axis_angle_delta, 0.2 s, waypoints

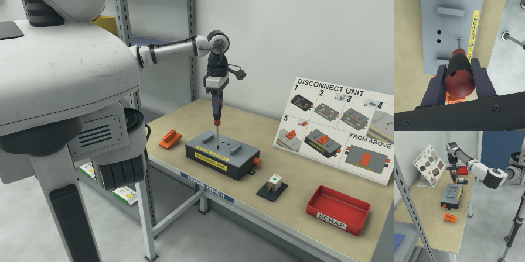R 658 190 235, 1 0 -100, -81 -59 -1, 33. Base. Camera 100 -541 649, 47 74 -48, 83 -55 -3

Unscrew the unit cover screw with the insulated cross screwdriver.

position: 0.0 0.0 0.8; rotation: -0.06 0.24 -0.97 2.1; gripper: 2.4
base: 0.0 0.0 0.0
